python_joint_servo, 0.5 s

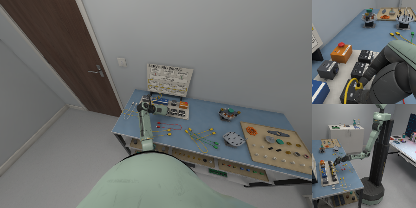R joints -3 18 86 -51 -89 123, 674 -158 99, 56 -27 -79, -40 -91 3, 1, tips 20 42 148, 21 71 150, 8 54 77, -14 51 68. Torso joints 698. Base. Head -8 50. Camera 106 -11 854, 64 -9 -76, -13 -99 0
arm.servo_j([-0.045, 0.316, 1.500, -0.886, -1.556, 2.143])
arm.gripper.move(0.001)
arm.move_thumb(0.020, 0.042, 0.148)
arm.move_index(0.021, 0.071, 0.150)
arm.move_middle(0.008, 0.054, 0.077)
arm.move_ring(-0.014, 0.051, 0.068)
torso.move(0.698)
base.move(0.000, 0.000, 0.000)
head.move(-0.133, 0.869)

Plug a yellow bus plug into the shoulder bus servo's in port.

arm.servo_j([-0.028, 0.326, 1.442, -0.887, -1.501, 2.238])
arm.gripper.move(0.000)
arm.move_thumb(0.023, 0.061, 0.142)
arm.move_index(0.024, 0.052, 0.143)
head.move(-0.131, 0.869)
